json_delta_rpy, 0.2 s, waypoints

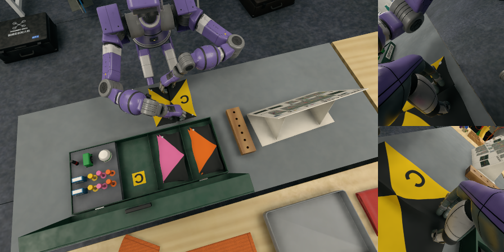R 568 -4 15, 0 2 -100, -1 100 1, 31, tips 14 23 124, 21 67 125, 4 71 126, -13 68 122. L 380 5 16, 0 -2 -100, -1 100 -2, 30, tips 15 -27 124, 21 -77 127, 4 -68 125, -13 -67 121. Base. Camera 1043 -44 1022, -37 9 -93, 28 96 -2

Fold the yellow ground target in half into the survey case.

{"right": {"position": {"x": 0.5, "y": -2.0, "z": -4.0}, "rotation": {"roll": -0.5, "pitch": 0.4, "yaw": -0.2}, "thumb": {"thumb_x": 0.5, "thumb_y": -1.4, "thumb_z": 0.3}, "index": {"index_x": 0.0, "index_y": -0.1, "index_z": 0.0}, "middle": {"middle_x": 0.2, "middle_y": -3.5, "middle_z": -0.6}, "ring": {"ring_x": 0.0, "ring_y": 0.1, "ring_z": 0.0}}, "left": {"position": {"x": 0.4, "y": 3.1, "z": -5.0}, "rotation": {"roll": 1.0, "pitch": 0.1, "yaw": 0.0}, "grip": 0.13, "thumb": {"thumb_x": 0.0, "thumb_y": -5.0, "thumb_z": 0.0}, "index": {"index_x": -0.8, "index_y": 9.4, "index_z": -1.1}, "middle": {"middle_x": 0.0, "middle_y": 0.4, "middle_z": -0.2}, "ring": {"ring_x": 0.0, "ring_y": -0.4, "ring_z": 0.3}}, "base": {"forward": 0.3, "left": -0.1, "turn_left": 0.0}}
